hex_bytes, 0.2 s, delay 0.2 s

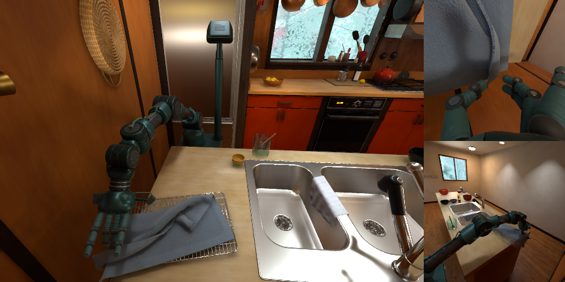R -295 551 340, -9 84 -53, 20 -51 -84, 30, tips 0 -25 144, 35 103 129, 12 23 146, -12 23 146, -35 103 129. Camera 1552, 0 52 85, 100 0 0

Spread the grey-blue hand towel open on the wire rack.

90E70075685E832829C38800800800800800800800800800800800800800800800
